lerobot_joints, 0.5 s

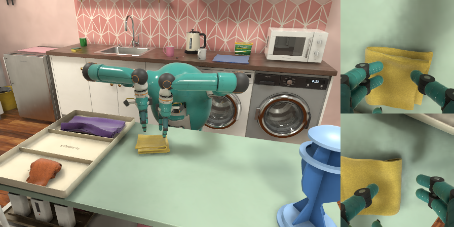R joints 137 56 -78 106 -68 91 56, 461 -49 879, -4 4 -100, -91 -41 2, 55, tips 0 -36 146, 12 36 147, -12 35 146. L joints 140 58 -85 101 -66 87 96, 490 58 878, -3 -7 -100, 92 40 -6, 39, tips 0 28 145, 12 -28 146, -12 -28 146. Torso joints 278. Base. Camera 1433 367 1408, -88 -26 -41, -29 96 1
{"right_j1.pos": 137.2, "right_j2.pos": 56.3, "right_j3.pos": -78.2, "right_j4.pos": 105.6, "right_j5.pos": -67.9, "right_j6.pos": 90.6, "right_j7.pos": 56.3, "right_grip.pos": 43, "right_thumb_x.pos": 0.0, "right_thumb_y.pos": -36.3, "right_thumb_z.pos": 145.5, "right_index_x.pos": 11.5, "right_index_y.pos": 35.6, "right_index_z.pos": 146.5, "right_middle_x.pos": -11.5, "right_middle_y.pos": 35.3, "right_middle_z.pos": 146.5, "left_j1.pos": 140.2, "left_j2.pos": 57.8, "left_j3.pos": -84.5, "left_j4.pos": 101.0, "left_j5.pos": -66.2, "left_j6.pos": 86.5, "left_j7.pos": 96.4, "left_grip.pos": 31, "left_thumb_x.pos": 0.0, "left_thumb_y.pos": 27.8, "left_thumb_z.pos": 144.6, "left_index_x.pos": 11.5, "left_index_y.pos": -28.4, "left_index_z.pos": 146.1, "left_middle_x.pos": -11.5, "left_middle_y.pos": -28.3, "left_middle_z.pos": 146.1, "t1.pos": 277.9, "forward.pos": 0.0, "left.pos": 0.0, "turn_left.pos": 0.0}

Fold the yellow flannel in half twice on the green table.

{"right_j1.pos": 137.2, "right_j2.pos": 56.2, "right_j3.pos": -78.3, "right_j4.pos": 105.6, "right_j5.pos": -67.9, "right_j6.pos": 90.6, "right_j7.pos": 56.3, "right_grip.pos": 44, "right_thumb_x.pos": 0.0, "right_thumb_y.pos": -35.9, "right_thumb_z.pos": 145.6, "right_index_x.pos": 11.5, "right_index_y.pos": 36.0, "right_index_z.pos": 146.5, "right_middle_x.pos": -11.5, "right_middle_y.pos": 35.7, "right_middle_z.pos": 146.5, "left_j1.pos": 137.6, "left_j2.pos": 55.5, "left_j3.pos": -84.5, "left_j4.pos": 89.4, "left_j5.pos": -65.9, "left_j6.pos": 89.2, "left_j7.pos": 87.1, "left_grip.pos": 27, "left_thumb_x.pos": 0.0, "left_thumb_y.pos": 24.9, "left_thumb_z.pos": 144.3, "left_index_x.pos": 11.5, "left_index_y.pos": -24.2, "left_index_z.pos": 146.0, "left_middle_x.pos": -11.5, "left_middle_y.pos": -24.2, "left_middle_z.pos": 146.0, "t1.pos": 277.9, "forward.pos": -0.1, "left.pos": -0.1, "turn_left.pos": 0.0}
